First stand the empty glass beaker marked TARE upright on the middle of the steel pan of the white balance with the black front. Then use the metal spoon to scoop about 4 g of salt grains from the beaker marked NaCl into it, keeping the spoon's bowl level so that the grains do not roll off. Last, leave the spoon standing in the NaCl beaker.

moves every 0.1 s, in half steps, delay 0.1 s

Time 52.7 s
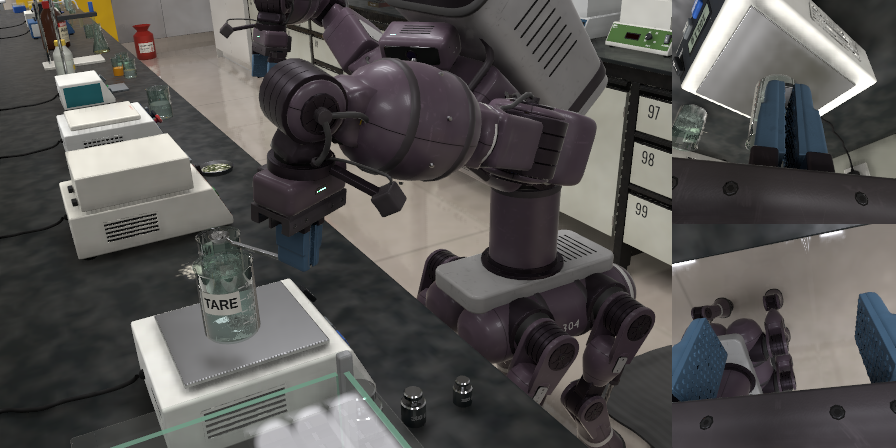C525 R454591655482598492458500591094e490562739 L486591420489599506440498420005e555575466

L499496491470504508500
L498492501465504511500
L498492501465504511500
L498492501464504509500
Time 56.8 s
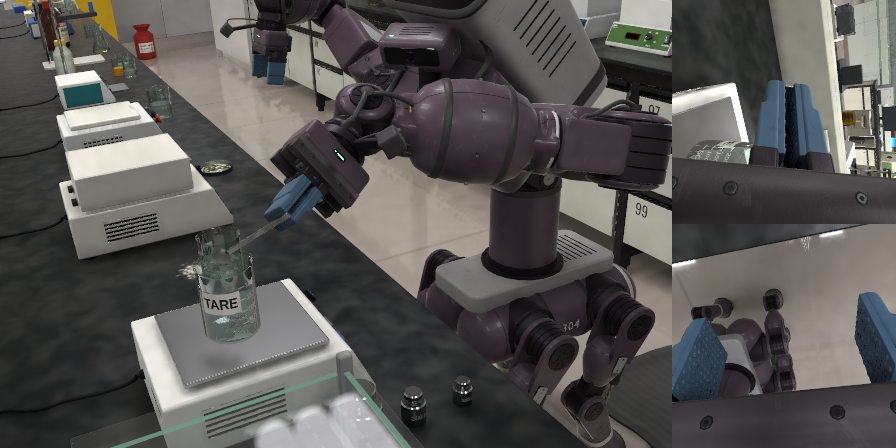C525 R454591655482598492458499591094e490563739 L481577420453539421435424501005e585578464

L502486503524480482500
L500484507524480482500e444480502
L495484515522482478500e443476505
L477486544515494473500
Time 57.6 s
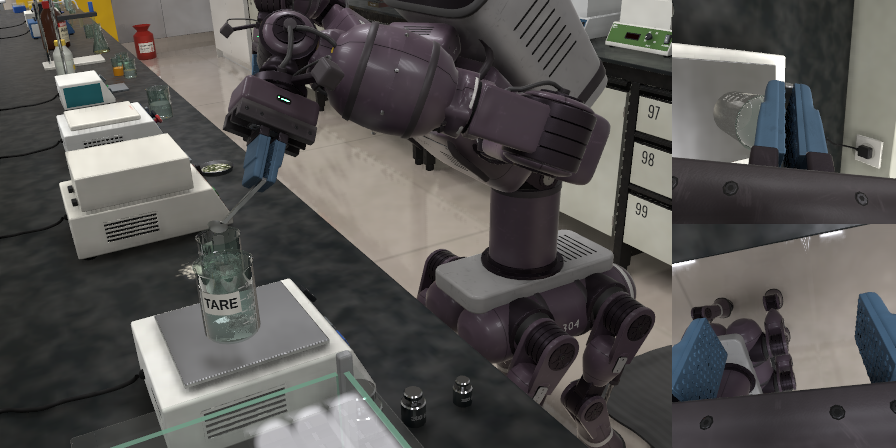C525 R454591655482598492458499591094e490563739 L472571437484569429412457478005e558570467

L446508594500518472500e433480520
L447518593497516474500e432486523
L450524593495516475500e435490524
L454526593494516478500e439490526
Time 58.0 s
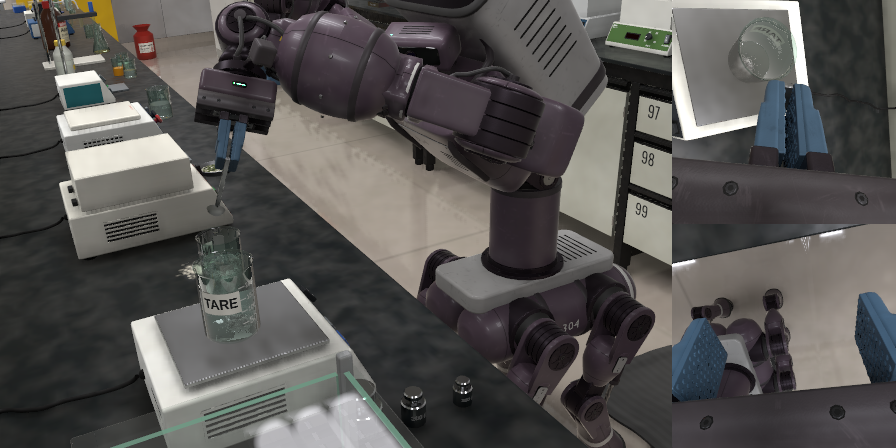C525 R454591655482598492458499591094e490563739 L462573455489571430404474489005e547568470

L455532590493516481500
L457540589493514483500
L457546589491514484500
L459544588491514484500e437502534
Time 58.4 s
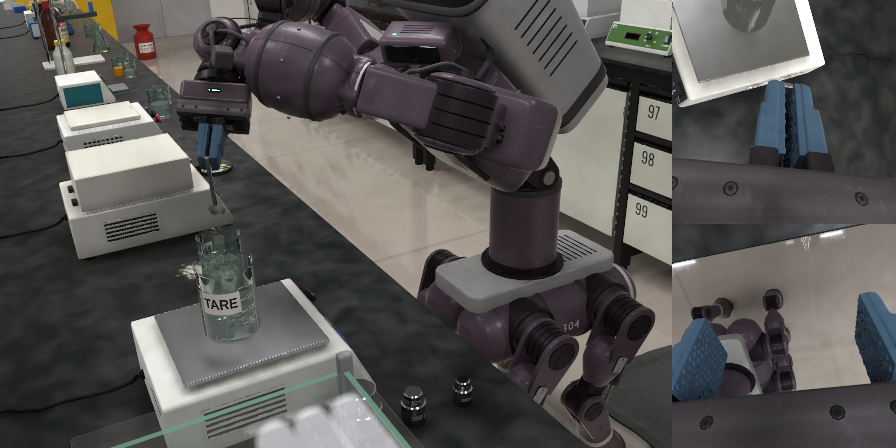C525 R454591655482598492458499591094e490562739 L451581477491568427401490503005e530568478

L464542585489514485500e442500536
L474550568488510491500e453510527
L486564547486506496500e468516516
L496572530486502499500e477520509
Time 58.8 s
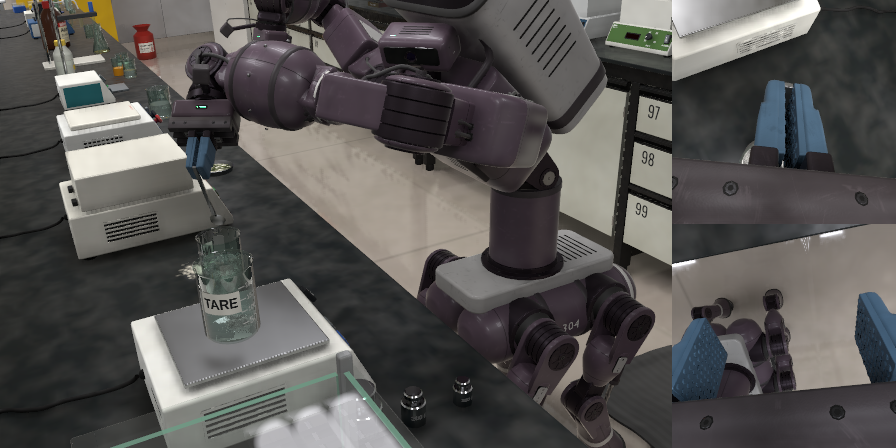C525 R454591655482598492458500591094e490563739 L444590492491563423401499511005e521568483

L500568523487500501500e481520507
L502554515491500501500e486506508
L501540509494500501500e492494509
L500530504e498496504
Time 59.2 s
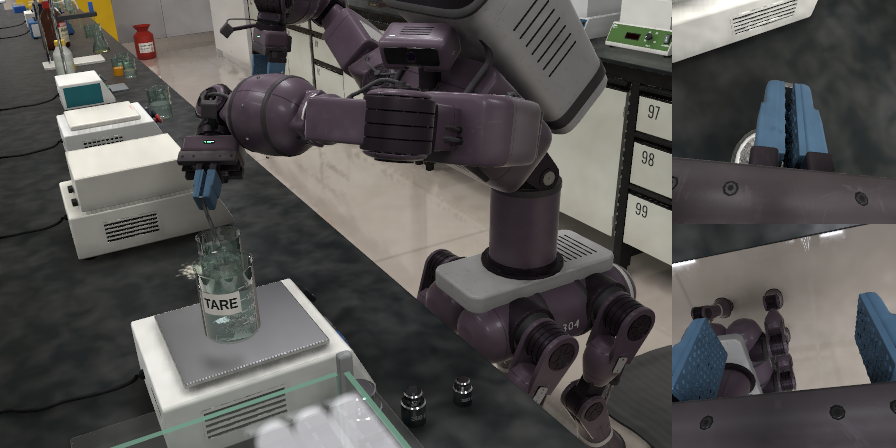C525 R454591655482598492458499591094e490563739 L443606498490555417401501512005e516571485

L500526500
L501528497
L499526498
L500514500
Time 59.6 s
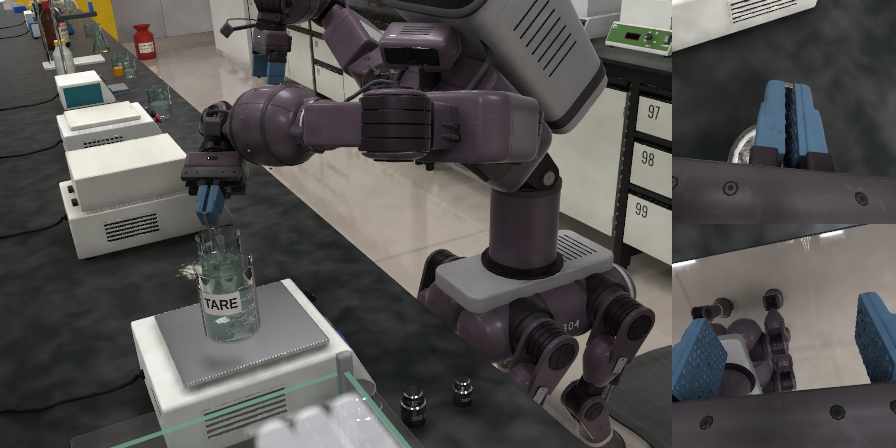C525 R454591655482598492458499591094e490563739 L443611498490554417401500512005e516572485

hold
hold
hold
hold
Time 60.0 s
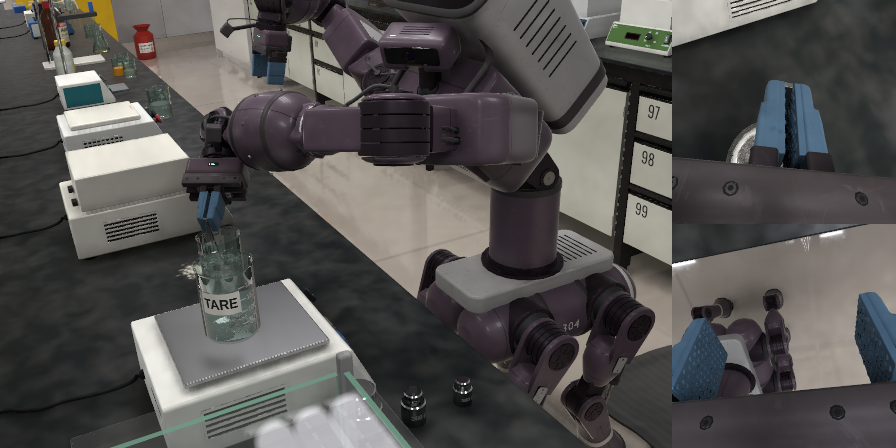C525 R454591655482598492458499591094e490563739 L444613498490555417401500512005e516573485

hold
hold
hold
hold
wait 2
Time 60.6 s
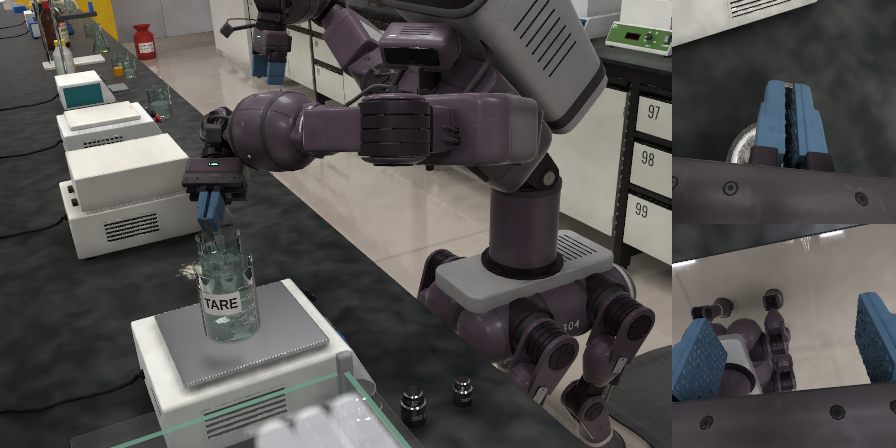C525 R454591655482598492458499591094e490563739 L444613498490555417401500512005e516573485

hold
hold
hold
hold
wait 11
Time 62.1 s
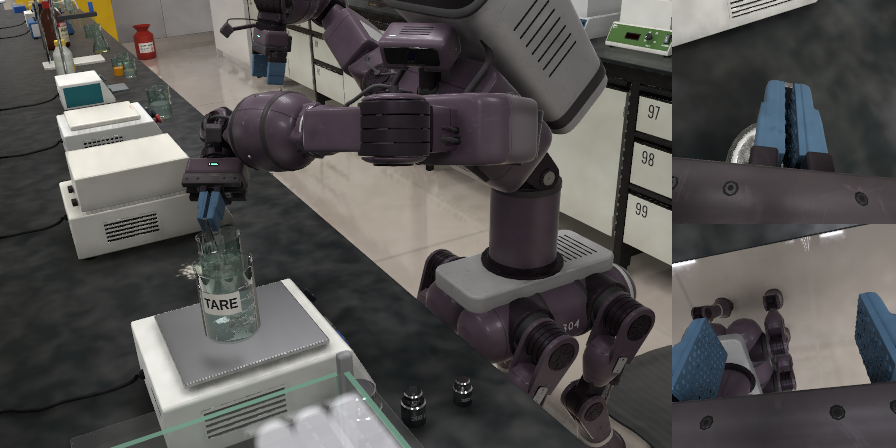C525 R454591655482598492458499591094e490563739 L444613498490555417401500512005e516573485

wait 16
L499500498498500501535
hold
hold
hold
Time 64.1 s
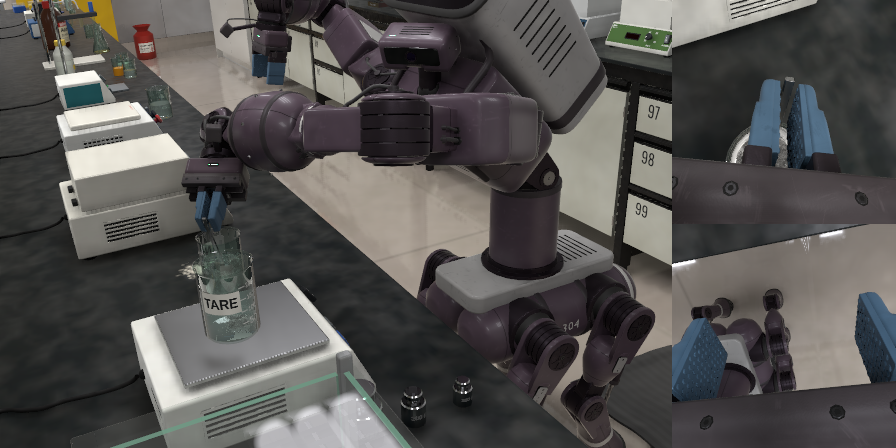C525 R454591655482598492458499591094e490563739 L443613498489554416401500512024e516573485

hold
hold
L501500502502500499500
L500486504506500499500
L502466508512500497500
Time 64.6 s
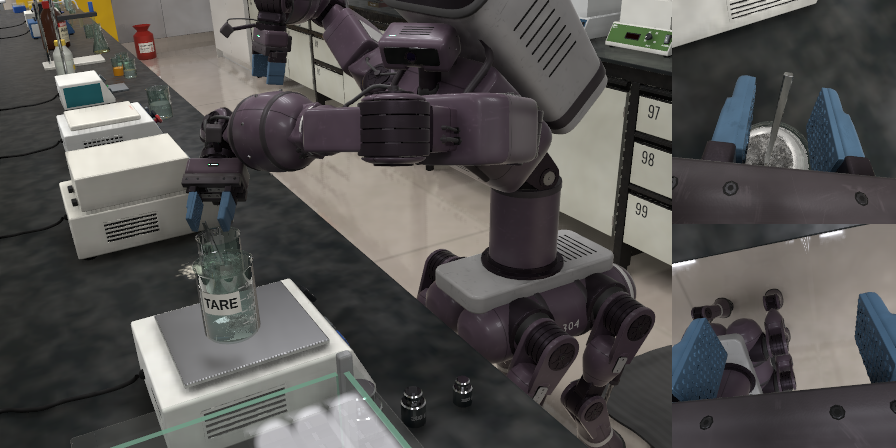C525 R454591655482598492458499591094e490563739 L444612498490555417401500512040e516573485

L504450511520500498500
L507448512524500498500e515476498
L514446508528500496500e524474493
L524446502530500496500e531478486
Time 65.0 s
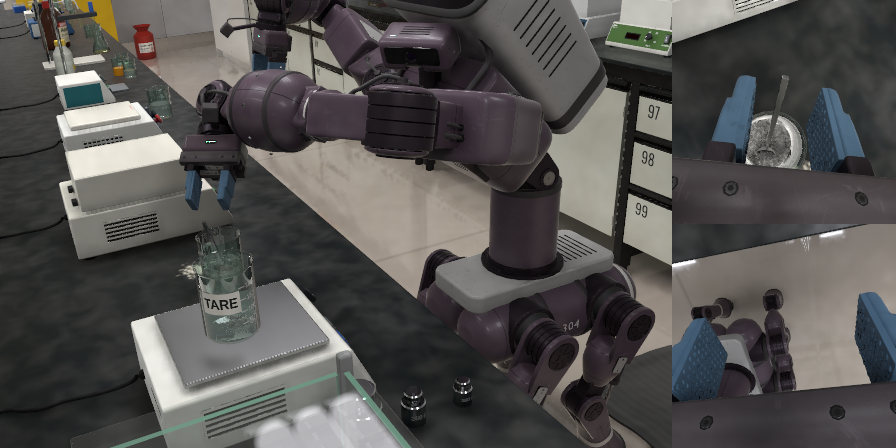C525 R454591655482598492458499591094e490563739 L444603500491565425401500512040e518570484

L530446496532500495500
L532450495532500495500
L529454497528500496500
L526460497524500498500
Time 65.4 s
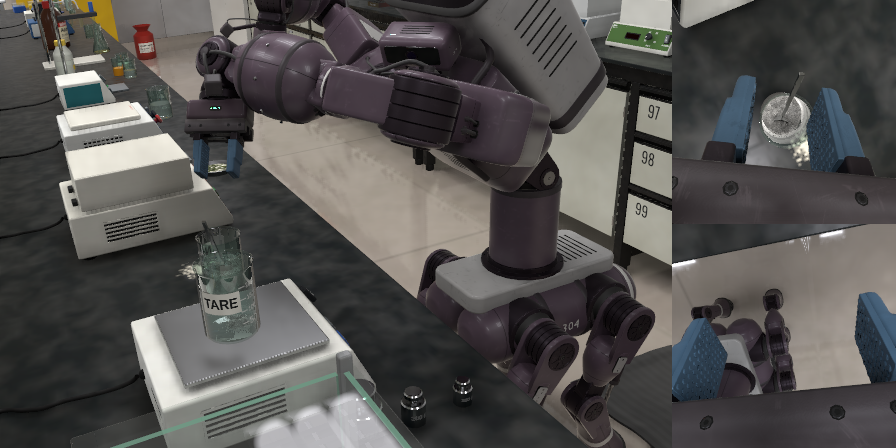C525 R454591655482598492458500591094e490562739 L451591500493583444401500512040e527565480

L520470498520500498500
L514480496512500497500
L507488500506500499500
hold
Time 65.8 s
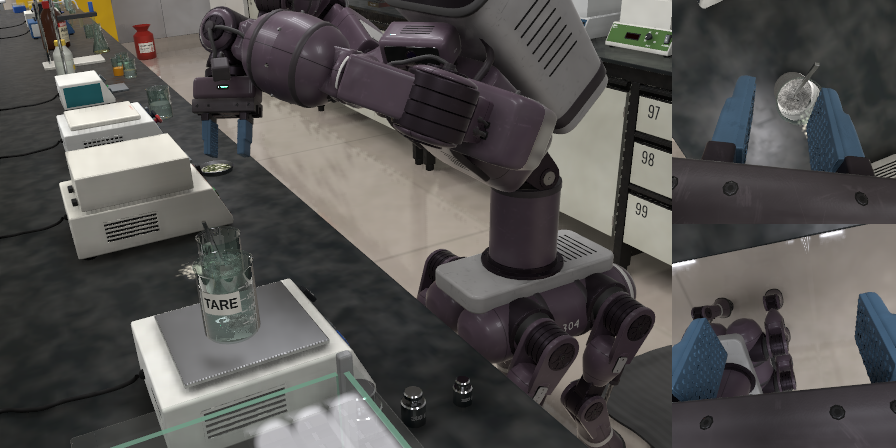C525 R454591655482598492458500591094e490563739 L455585500494589455401500513040e530564479

hold
hold
hold
hold
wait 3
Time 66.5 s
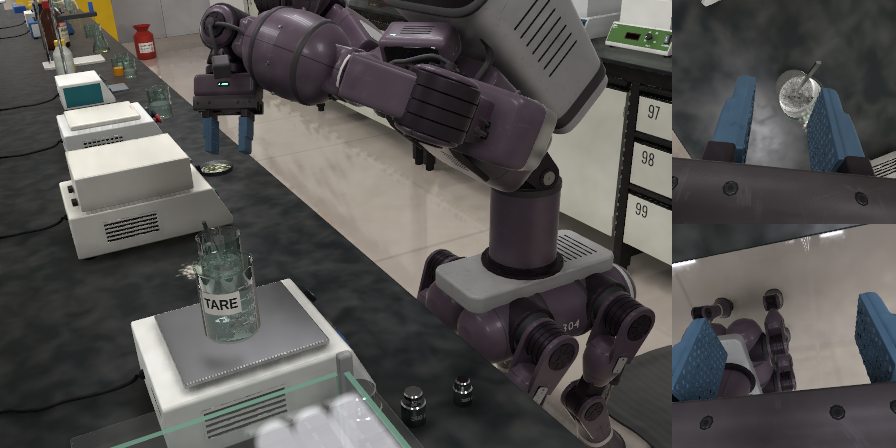C525 R454591655482598492458499591094e490562739 L455584500494589455401500512040e530564479

hold
hold
hold
hold
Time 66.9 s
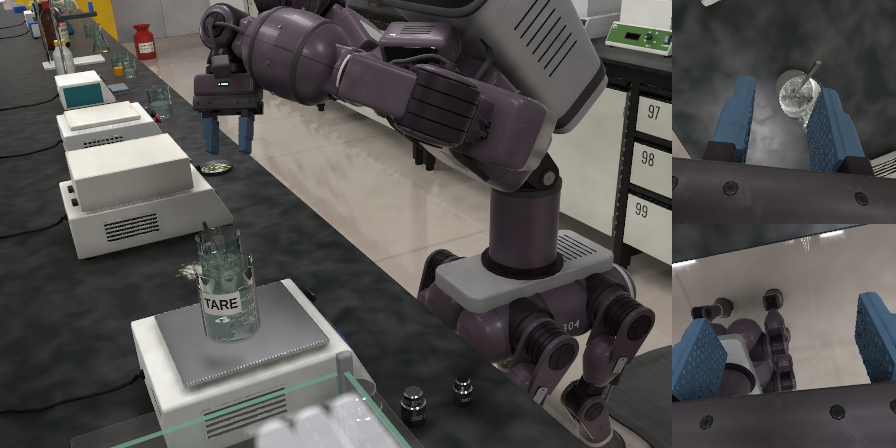C525 R454591655482598492458499591094e490562739 L455584500494589455401500512040e530564479

hold
hold
hold
hold
